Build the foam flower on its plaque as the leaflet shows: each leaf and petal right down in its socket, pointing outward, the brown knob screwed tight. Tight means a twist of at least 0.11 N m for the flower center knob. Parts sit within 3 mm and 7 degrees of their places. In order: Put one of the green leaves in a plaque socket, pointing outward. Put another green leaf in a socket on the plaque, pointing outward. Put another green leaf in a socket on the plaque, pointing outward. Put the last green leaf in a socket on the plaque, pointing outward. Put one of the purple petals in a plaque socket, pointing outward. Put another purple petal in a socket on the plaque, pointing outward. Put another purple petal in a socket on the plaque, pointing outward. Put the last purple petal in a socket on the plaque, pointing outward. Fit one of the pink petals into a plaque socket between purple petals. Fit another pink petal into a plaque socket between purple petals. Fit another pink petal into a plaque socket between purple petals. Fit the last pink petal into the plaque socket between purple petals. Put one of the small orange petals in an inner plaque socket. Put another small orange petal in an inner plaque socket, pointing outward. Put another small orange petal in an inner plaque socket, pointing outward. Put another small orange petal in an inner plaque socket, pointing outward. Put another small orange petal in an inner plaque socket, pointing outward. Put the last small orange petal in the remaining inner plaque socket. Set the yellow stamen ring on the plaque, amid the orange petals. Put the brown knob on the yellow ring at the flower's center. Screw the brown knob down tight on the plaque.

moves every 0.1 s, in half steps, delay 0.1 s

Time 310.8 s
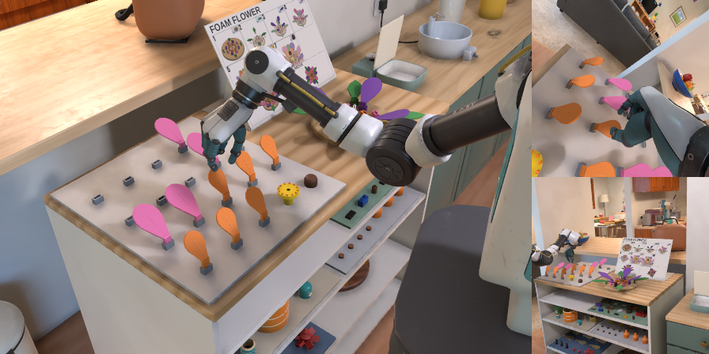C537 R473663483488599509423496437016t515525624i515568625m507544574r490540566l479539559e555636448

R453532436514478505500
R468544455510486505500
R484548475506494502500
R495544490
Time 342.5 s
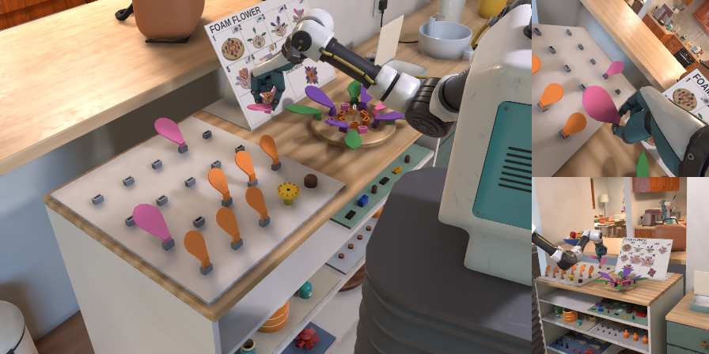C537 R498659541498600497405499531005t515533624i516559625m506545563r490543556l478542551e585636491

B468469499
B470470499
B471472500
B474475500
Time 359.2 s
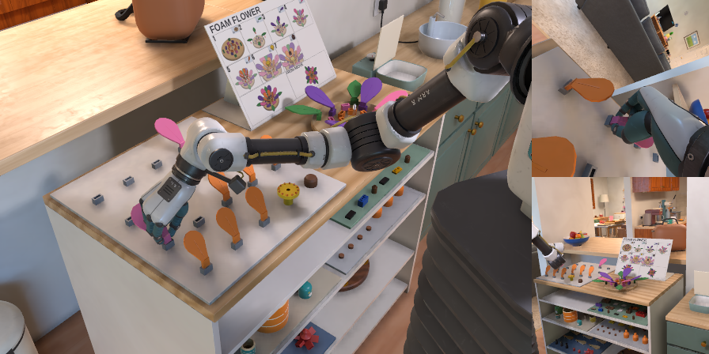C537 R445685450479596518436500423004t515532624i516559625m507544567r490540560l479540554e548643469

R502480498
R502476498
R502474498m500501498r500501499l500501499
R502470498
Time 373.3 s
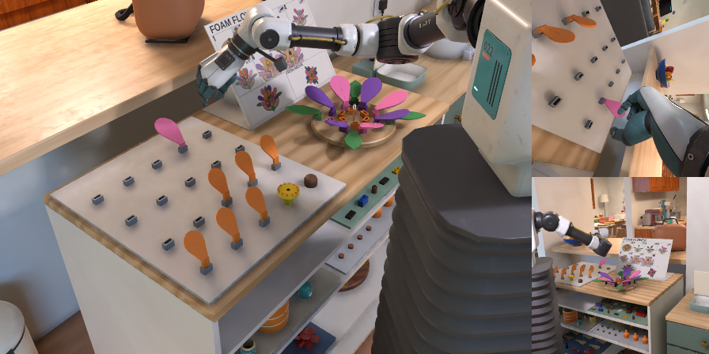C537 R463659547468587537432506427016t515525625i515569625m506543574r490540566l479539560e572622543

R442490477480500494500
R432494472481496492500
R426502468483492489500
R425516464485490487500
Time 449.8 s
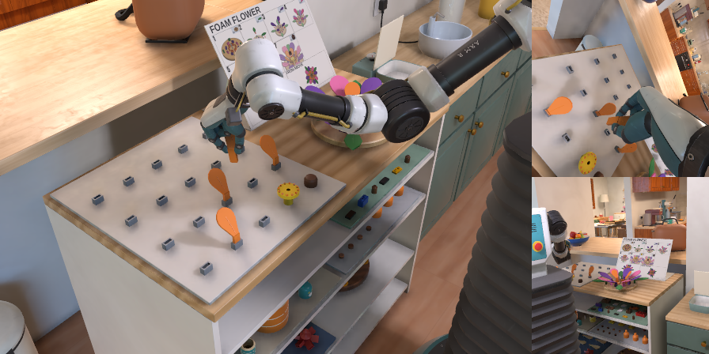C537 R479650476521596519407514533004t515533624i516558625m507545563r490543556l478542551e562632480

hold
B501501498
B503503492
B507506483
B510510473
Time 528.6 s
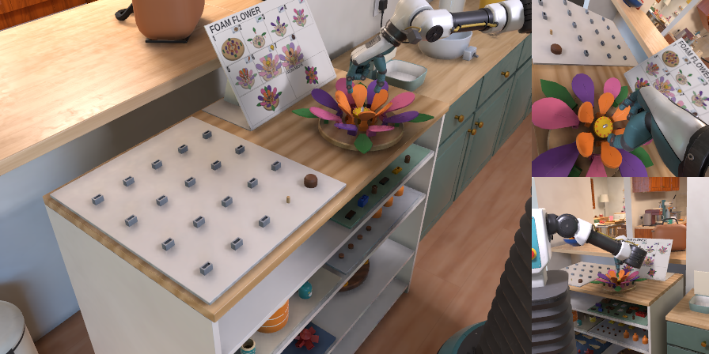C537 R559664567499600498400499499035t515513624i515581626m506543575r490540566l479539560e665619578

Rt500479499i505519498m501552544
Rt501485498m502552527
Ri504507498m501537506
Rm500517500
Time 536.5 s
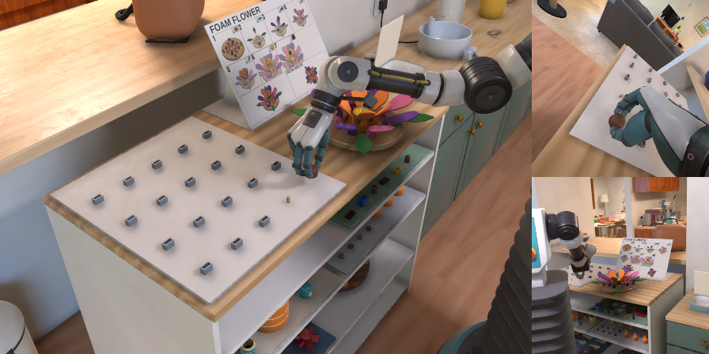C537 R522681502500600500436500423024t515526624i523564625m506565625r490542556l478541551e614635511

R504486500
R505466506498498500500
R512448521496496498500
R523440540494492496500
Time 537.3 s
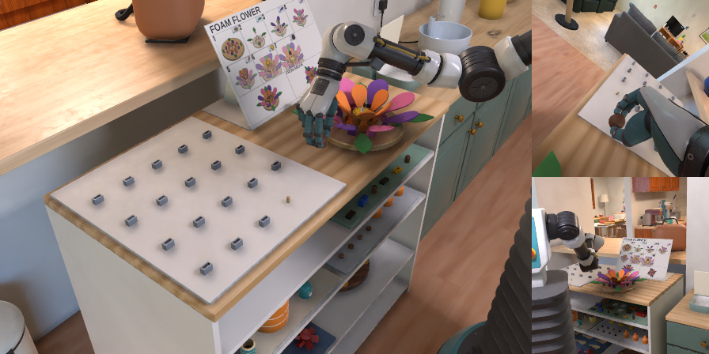C537 R528668513502600496443498418024t515526624i524564625m506565625r490543556l478541551e615633523

R555448587496476500500t502521494
R557450589498476500500
R559454591500476502500
R558462593502476502500
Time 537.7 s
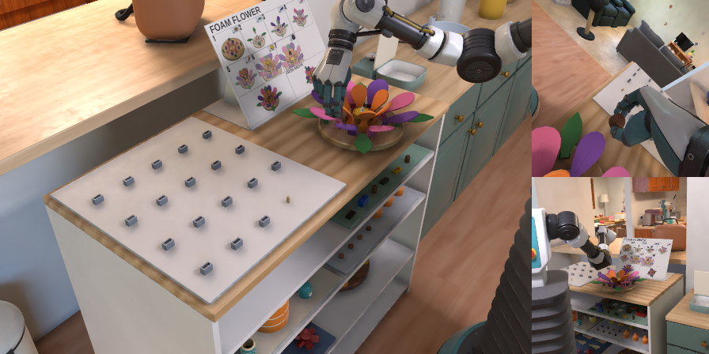C537 R538658530503600494457496410023t515527624i523564626m506565625r490543556l478541551e619630540

R558468593504478502500
R560472595506478502500
R560486595506478502500t502515496i499493498m500493497
R560504593504480502500t502517495i499492497m500492496
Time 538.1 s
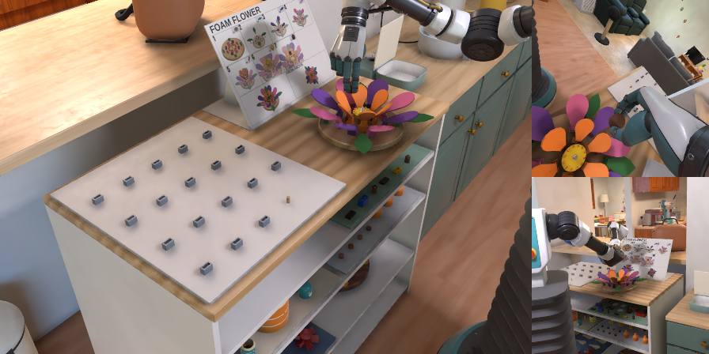C537 R551652552501600498473498404023t515526624i523564626m506565625r490543556l478541551e627624556

R552532577504484502500t502515496i499493498m500492497
R538556553502490500500
R522568526
R509564509500498500500
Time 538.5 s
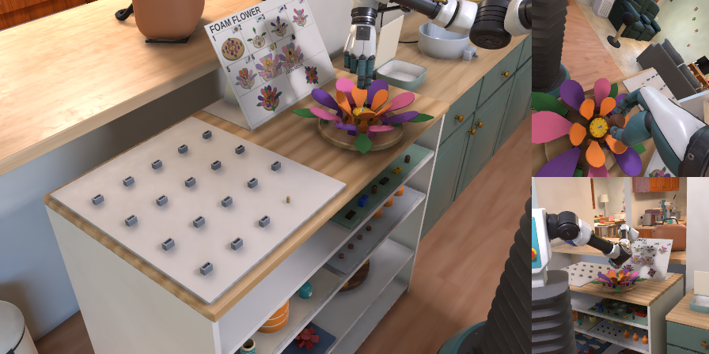C537 R560660566500600499483499402024t515526624i524564625m507565625r490543556l478541551e634621564

R504552498t501516496i499492498
R502538494502500500500
R502524496
Rt502516496
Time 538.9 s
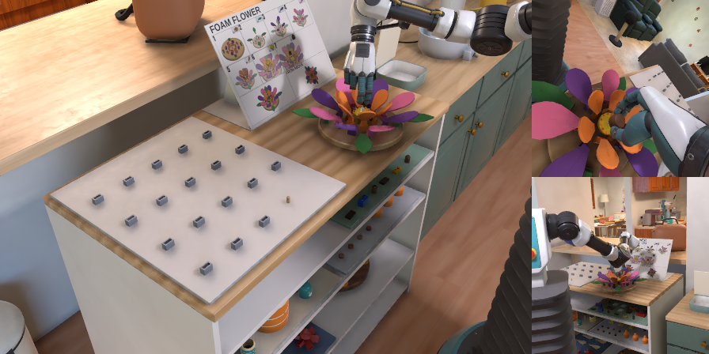C537 R560670567500600500483500401024t515526624i524564626m507565625r490543556l478541551e634624562

R502498498
hold
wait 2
R502498494
R503502490
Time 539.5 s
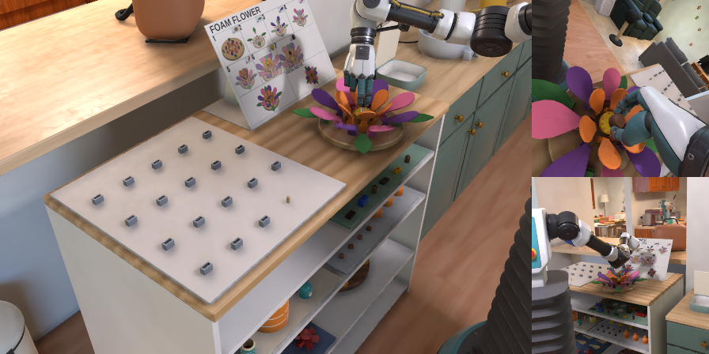C537 R560671567500600500483500401024t515526624i524564626m507565625r490543556l478541551e634625561

R503504490
hold
R500500498
R502502498
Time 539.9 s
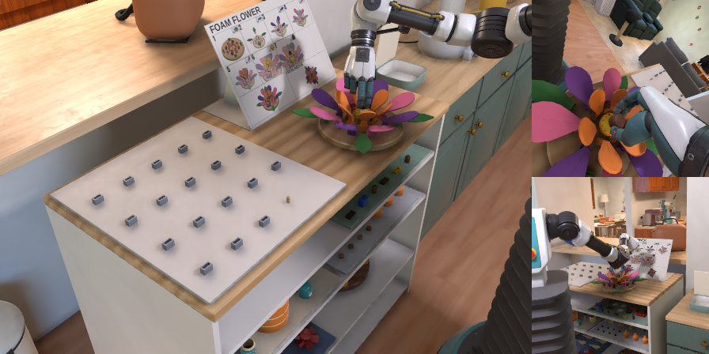C537 R560672566500600500483500401024t515526624i524564626m507565625r490543556l478541551e634625561

hold
R502500498
R502500498
R504502498
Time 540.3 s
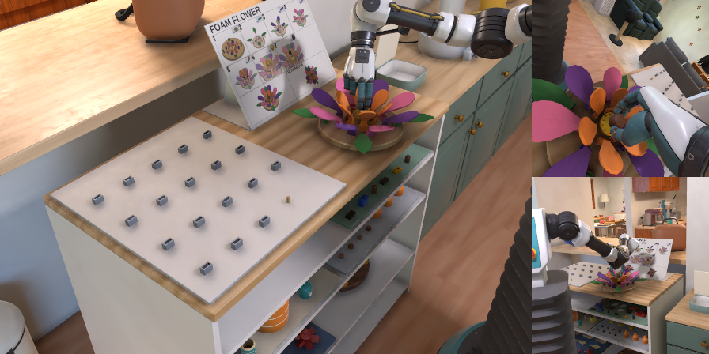C537 R560673566500600500483500401023t515526624i524564626m507565625r490543556l478541551e634626561

R504502498t502517495i499492497m499491497
Rt502519495i499491497m499490497
Rt503521494i498490497m499489496
Ri498490497
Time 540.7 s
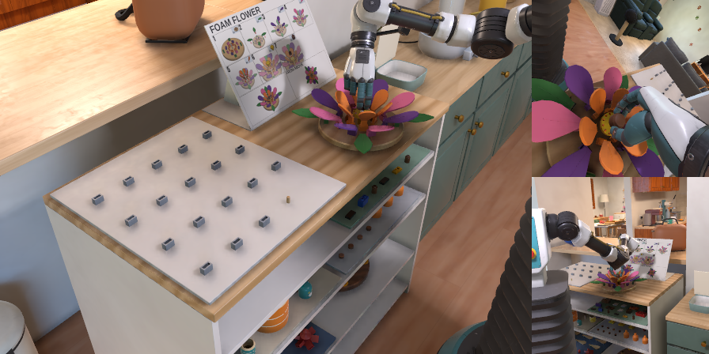C537 R560673566500600500483500401023t515527624i524564625m506565625r490543556l478541551e634626561

hold
hold
R502496498
R502492498
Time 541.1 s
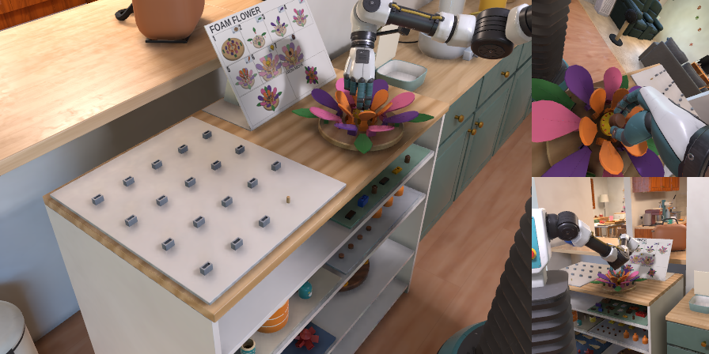C537 R560673566500600500483500401023t516527624i524564625m506565625r490543556l478541551e634626561

R504492500
R504492500t501515496i499493498m500493497
R504496500498498500500
R502498498
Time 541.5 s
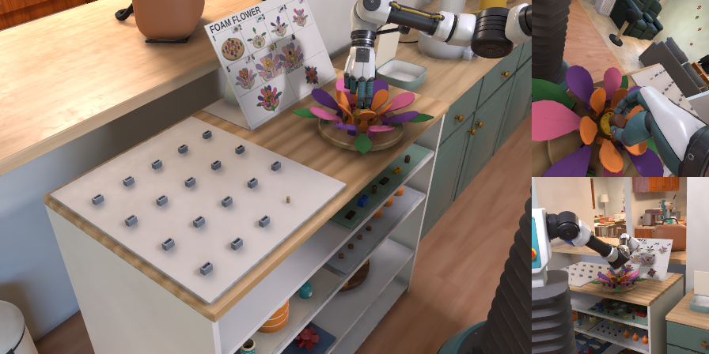C537 R560672566500600500483500401023t516526624i524564625m506565625r490543556l478541551e634625561

R502500496
R502502496
R502502498
R502502498
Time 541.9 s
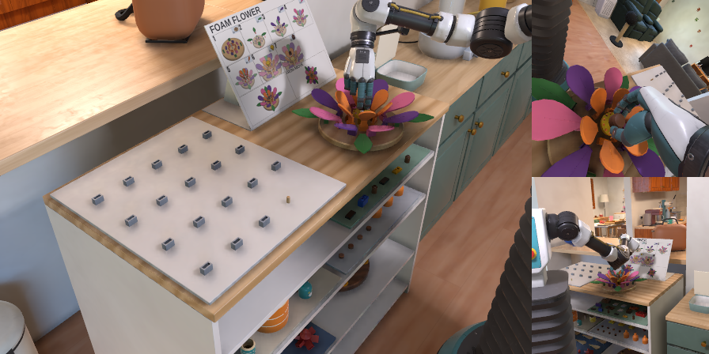C537 R560673566500600499484499401023t516526624i524564625m506565625r490543556l478541551e634625561

hold
hold
hold
R502500498502502500500
R502504498
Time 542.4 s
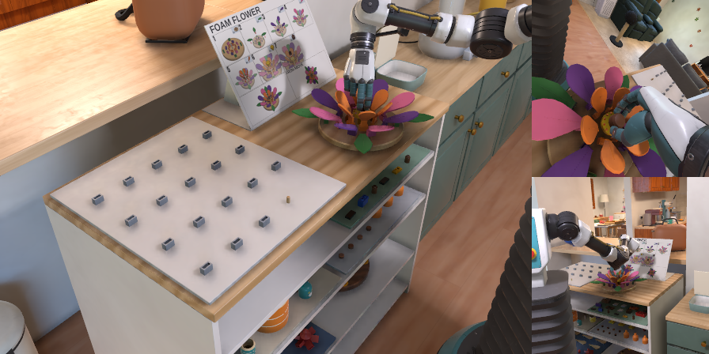C537 R560674566500600499484499401023t516526624i524564625m506565625r490543556l478541551e633626560

R502506498t500515496
R502504498500506502500
R502502498502542502500
R502502500502582500500t500518495i499491497m500491497
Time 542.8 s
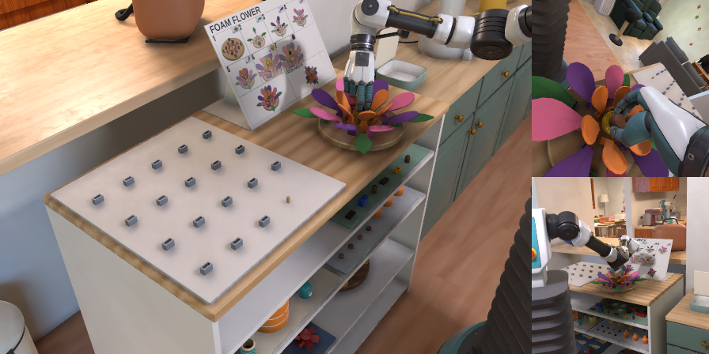C537 R560675566500600500482500402023t516526624i524564625m506565625r490543556l478541551e634626560

R504502500500600500500t500520494i498490497
R504502500500596500500t501521494m500490496
R502502500500592500500i498490497m500489496
R502502500500588500500
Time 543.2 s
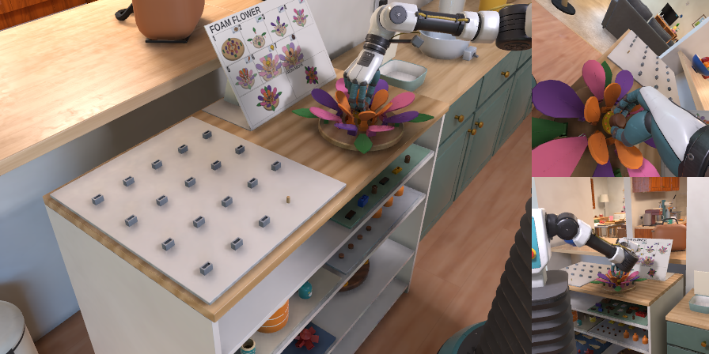C537 R560675566500600501430501428023t514527624i524564625m506566625r490543556l478541551e653625571

R502500498500584502500
R502500498500586502500
R502500498500588500500
R502500500500592500500
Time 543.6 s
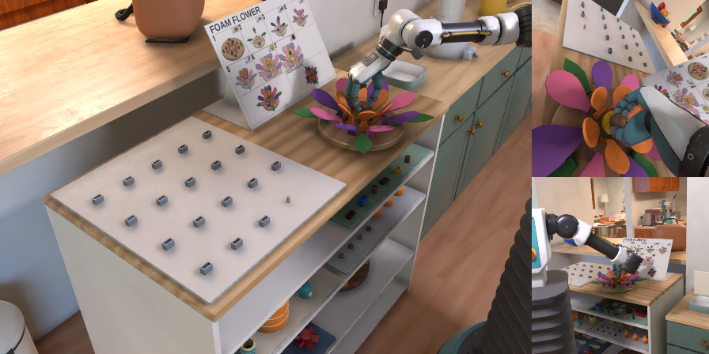C537 R560675566500600500402500479023t515528624i524564625m506566625r490543556l478541551e664626572

R502500500500600500500
R502500500502610498500
R502502500502616498500
R502502498502618498500
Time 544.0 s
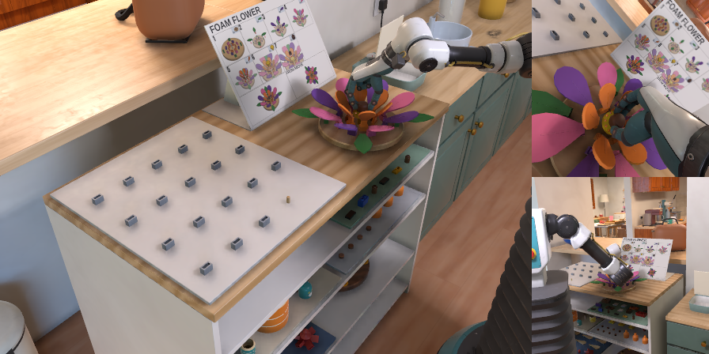C537 R560675566499600499410500545023t515527624i524564625m507566625r490543556l478541551e662642557

R504502498500620498500
R504502498500620498500
R504502498500618498500
R506500497502614496500t501516496i498492498m499491497
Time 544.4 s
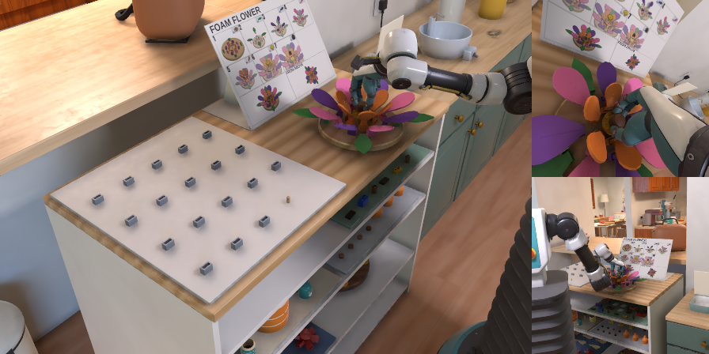C537 R560675566499600499461501592023t516527624i524564625m506565625r490543556l478541551e645650534

R506500497502580496500t500506499i499497499m500497499
Rt500499500i500501500m500501500
Rt500497500i500503500m500503500
Rt500495500i500505500m500505500
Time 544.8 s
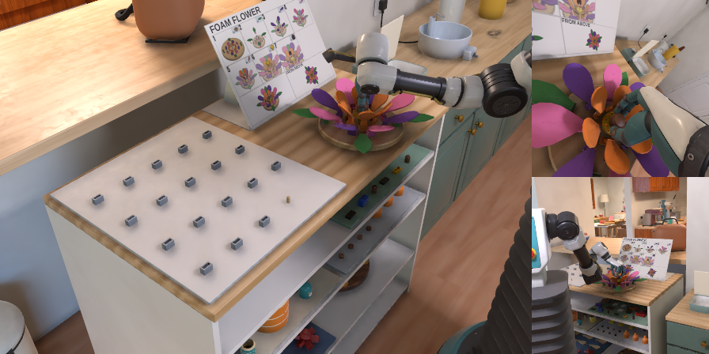C537 R560675567500600500524500597025t516526624i524565625m506566625r490543556l478541551e631646527

Rt499492500i500510500m500509500r500499502l500499503
Ri500510500m500507500r500498506
Rt500497500i500505500m500503500r500499505l501497504
Rr500497504l501499504
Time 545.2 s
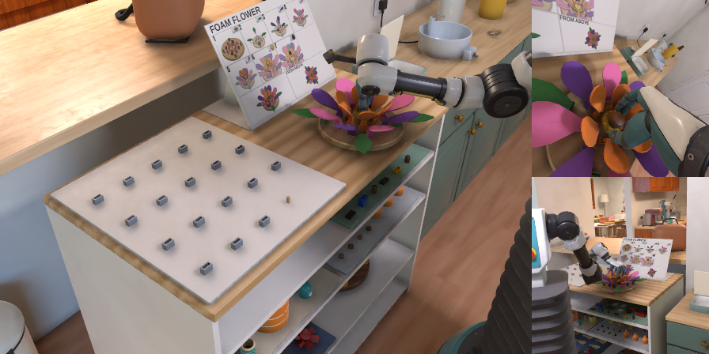C537 R560676566500600500524500597041t515519624i524575625m506575625r490542558l478541553e631646526

Rt500501500r500498504l500499504
R502496498500496500500
R502496498500460502500l500500502
R502498498500418502500r500501502l501500502
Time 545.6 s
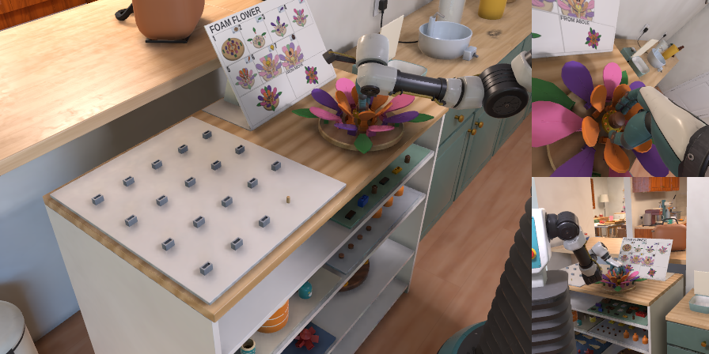C537 R560676566501600500523500597042t515519624i524575625m506575625r490539564l478539558e632646526

R504498500500392500500
R502496498500386500500
R500494498500382500500
R500496498500382502500
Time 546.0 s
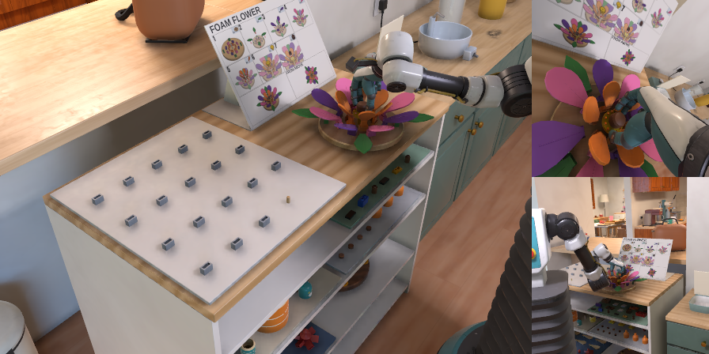C537 R560676567501600500460500592041t515519624i524575625m506574625r490540566l479539560e647650536

R500496498498382502500
R500496496498384500500
R500494496498392502500
R500494496498402502500
